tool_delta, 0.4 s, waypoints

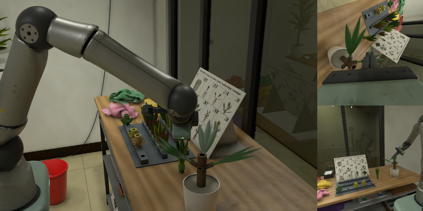R 60 429 894, 6 68 73, 3 -73 68, 2. Base. Camera 703, -1 37 93, 100 2 0

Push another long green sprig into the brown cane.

R484423436484494509499 B500499500
